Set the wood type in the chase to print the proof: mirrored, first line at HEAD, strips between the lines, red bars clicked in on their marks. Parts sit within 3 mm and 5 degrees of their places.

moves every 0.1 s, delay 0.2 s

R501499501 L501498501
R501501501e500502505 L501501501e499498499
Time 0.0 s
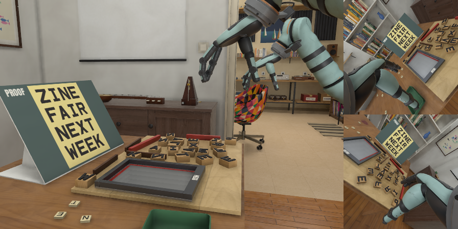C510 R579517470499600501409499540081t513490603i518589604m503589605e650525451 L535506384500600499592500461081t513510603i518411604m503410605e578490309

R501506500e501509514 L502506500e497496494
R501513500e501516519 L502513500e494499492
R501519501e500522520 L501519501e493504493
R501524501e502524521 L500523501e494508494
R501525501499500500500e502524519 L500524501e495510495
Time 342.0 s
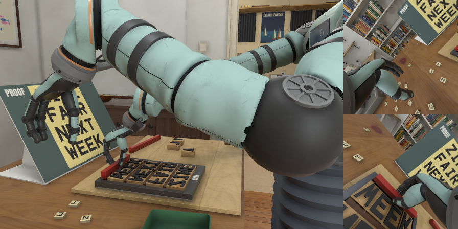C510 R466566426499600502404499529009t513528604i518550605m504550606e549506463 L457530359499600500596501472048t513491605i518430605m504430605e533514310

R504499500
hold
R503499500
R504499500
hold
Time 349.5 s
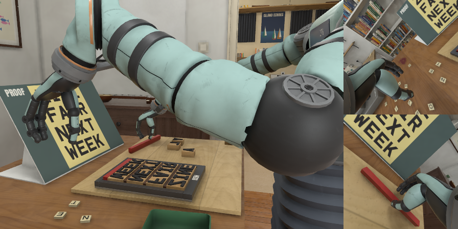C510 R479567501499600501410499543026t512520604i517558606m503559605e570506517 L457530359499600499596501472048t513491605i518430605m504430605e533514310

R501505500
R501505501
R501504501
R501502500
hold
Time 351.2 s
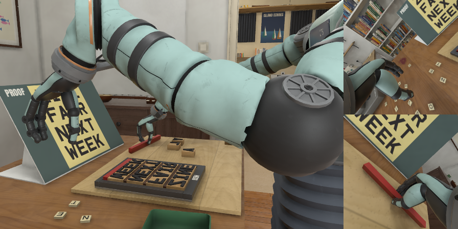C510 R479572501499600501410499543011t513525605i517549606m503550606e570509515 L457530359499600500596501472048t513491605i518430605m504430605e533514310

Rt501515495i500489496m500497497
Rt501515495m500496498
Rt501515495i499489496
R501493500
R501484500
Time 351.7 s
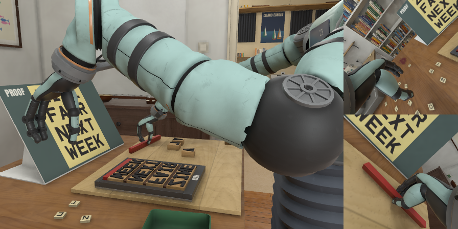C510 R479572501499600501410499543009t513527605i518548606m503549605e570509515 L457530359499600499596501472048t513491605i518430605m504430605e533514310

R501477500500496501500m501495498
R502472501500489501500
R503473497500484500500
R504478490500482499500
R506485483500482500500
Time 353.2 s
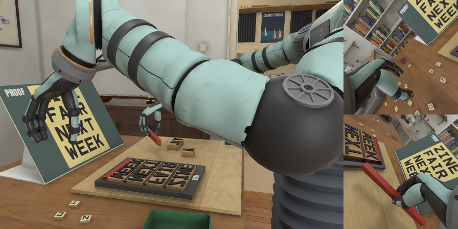C510 R487557476498600500405499468009t513526605i518548606m504549605e572502521 L457530359499600499596501472048t513491605i518430605m504430605e533514310

R509498475500482500500
R508498475500482500500
R507497474499482500500
R508497474499482500500
R509498476500482500500
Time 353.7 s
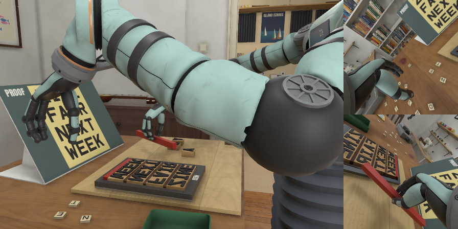C510 R491557462498600500422499437009t513526605i518548606m504549605e569503518 L457530359499600499596501472048t513491605i518430605m504430605e533514310

R510499476500482500500
R510498475500482500500
R510499476500482500500
R509501476500483500500
R506506480500485499500
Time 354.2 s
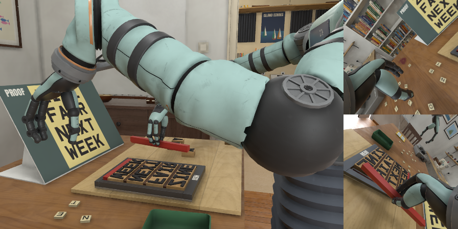C510 R496557448499600499449498414009t513526605i518548606m504549605e564505512 L457530359499600499596501472048t513491605i518430605m504430605e533514310

R504512488500488499500
R503513495499492500500
R502511499
R502507501
R501502501
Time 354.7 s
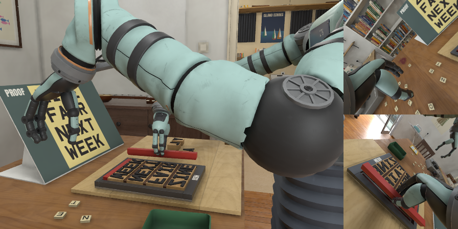C510 R499562439500600498473498404009t513526605i518548606m504549605e561509504 L457530359499600500596501472048t513491605i518430605m504430605e533514310

R501499500
R501498499
hold
hold
hold
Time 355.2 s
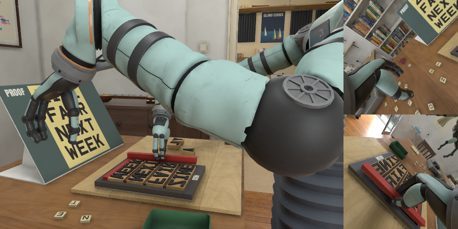C510 R499565439500600498473498404009t513526605i518548606m504549605e561511503 L457530359499600500596501472048t513491605i518430605m504430605e533514310

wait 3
R502499500501500501500
R503499500501501501500
R503499501500502501500
R502500501500502501500
R502501500
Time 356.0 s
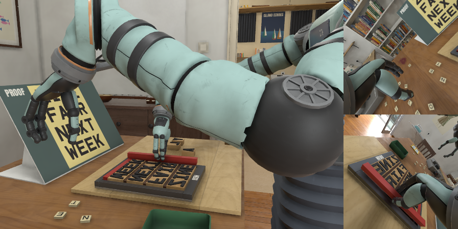C510 R499565439499600499472499404009t513526605i518548606m504549605e561511503 L457530359499600500596501472048t513491605i518430605m504430605e533514310

hold
R501499500
R501499499
R501498499
R501498499
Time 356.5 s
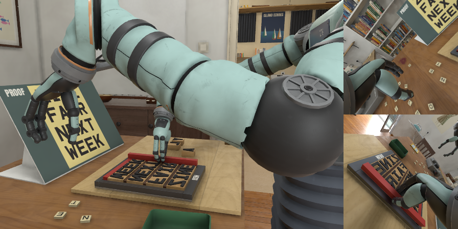C510 R499566438498600499471499404009t513526605i518548606m504549605e562511504 L457530359499600500596501472048t513491605i518430605m504430605e533514310

R501498499
R501498499
R501498499
hold
hold
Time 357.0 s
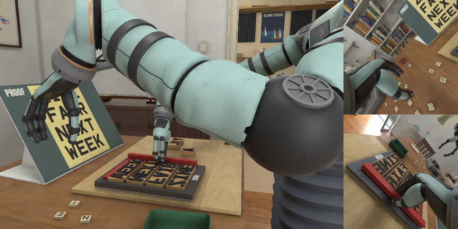C510 R499566438498600499471499404009t513526605i518548606m504548605e561511503 L457530359499600500596501472048t513491605i518430605m504430605e533514310

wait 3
Rt502514496i499491497m499497499
R500498501500500499500t502512496i499492497m499498499
Ri499493497
Rt502511497
Rt502510497m500499499
Ri500493498
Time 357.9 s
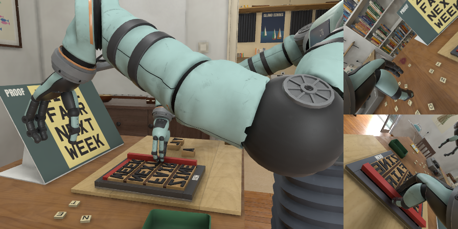C510 R498566438499600499471499404009t513526605i518548606m503548605e561511502 L457530359499600500596501472048t513491605i518430605m504430605e533514310

Ri500494498
Rt501509498
hold
hold
Rt501505499i500497499m500499500
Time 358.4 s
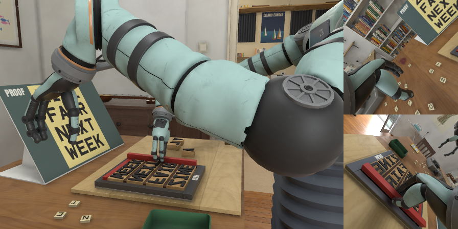C510 R498566438499600499471499404010t513526605i518548606m503549605e561511503 L457530359499600500596501472048t513491605i518430605m504430605e533514310

R502497500t500501500i500501500m500500501
R502496501t500499500m500501500
R501496501t500499500i500502500m500502500
Rt500498499i500502499m500503499
Rt500495500i500507500m500506500
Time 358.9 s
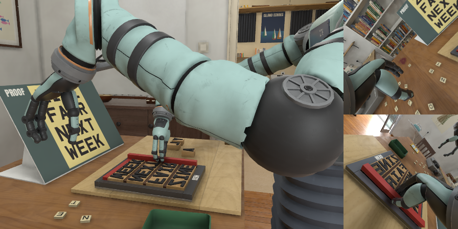C510 R499566438499600499471499404012t513525605i518550606m503550605e561511503 L457530359499600500596501472048t513491605i518430605m504430605e533514310

Rt500498500
hold
hold
hold
R502498502t500507499i500493499m500496500
R502499504
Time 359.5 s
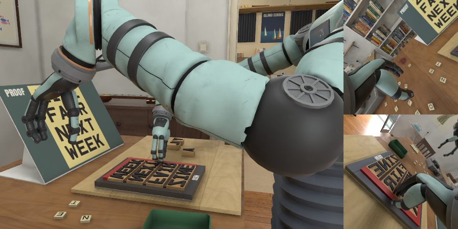C510 R498566438499600499471499404021t513522605i518556606m503556605e561511503 L457530359499600500596501472048t513491605i518430605m504430605e533514310

R502500506m500495501
R502500506t499504500i500495500m500495500
R502500504m500495500
R501501501t500503500i500496500m500494499
R501501500t500504500i500495500m500495500
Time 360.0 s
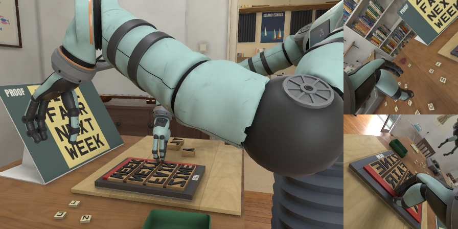C510 R499566440499600499471499404007t513529604i518549605m503550605e562511504 L457530359499600500596501472048t513491605i518430605m504430605e533514310

Rt500504500i500495500m500495500
R502500501t500504500m500496500
R501501501t500504500
R501502501t500502499i499497499
R502503501t501507498i499493498m501497499
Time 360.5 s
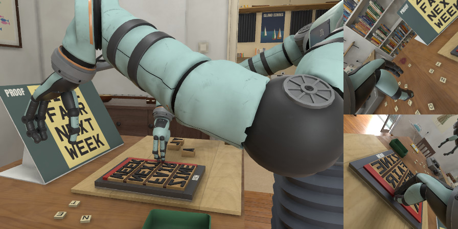C510 R499567440499600499471499404000t513534604i518544606m503543605e562512504 L457530359499600500596501472048t513491605i518430605m504430605e533514310

R502504501500500500500t501513495i498490496m501495498
Rt502516493i499488495m501495497
R501505502i499489495
hold
R502499501500500500500t502512495i497492496m500497498
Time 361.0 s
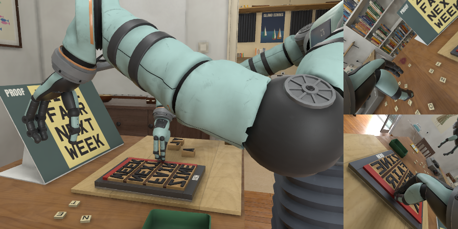C510 R498567439499600499471498404000t512537604i519541605m504540604e562512503 L457530359499600500596501472048t513491605i518430605m504430605e533514310

R503499502t502513495m500496498
hold
Ri497491496
hold
hold
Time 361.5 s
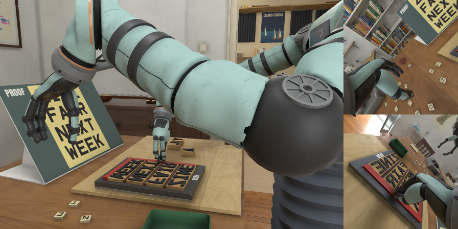C510 R499567440499600498470498404000t512538603i520541605m504541604e562512504 L457530359499600500596501472048t513491605i518430605m504430605e533514310

R502498501
R502497500t501508497i497495498m500497499
R501497498
R500498497t501507498m500497499
Rt501506498i498494498m500498499
Rt502512495i498490496m500496498
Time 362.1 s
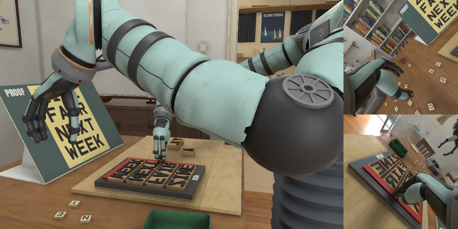C510 R499566439499600499471498404000t512538604i519542605m504541605e562512504 L457530359499600500596501472048t513491605i518430605m504430605e533514310

Rt502509496i498492497m500497498
Rt501504499i498497499m500499499
Rt502504499i498497499
Rt502508497i499494498m501497499
Rt503510496i499493497
R501499500
R501502500t502510496i499493497
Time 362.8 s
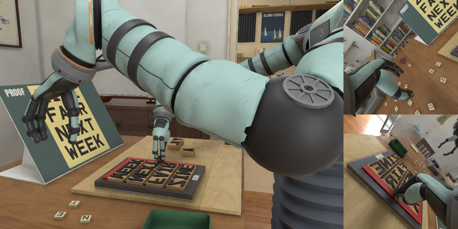C510 R498567439499600499471498404000t511537604i518541605m504541605e562512503 L457530359499600500596501472048t513491605i518430605m504430605e533514310

R501505501t503514494i499490495m500495497
R501507501t503515494i499489495
hold
R501507501
R501507501i496493497
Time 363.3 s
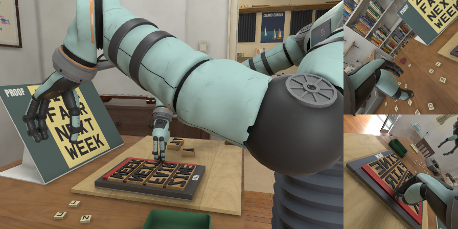C510 R498567439499600498471498404000t511538604i520539604m504541605e562512503 L457530359499600500596501472048t513491605i518430605m504430605e533514310

Rt502504499i497500500m500499500
L500499500
Rt503511496i499493497m500496499
Rm500496498
Rt503510496i499493497
Rt503507497i499496498m501498499
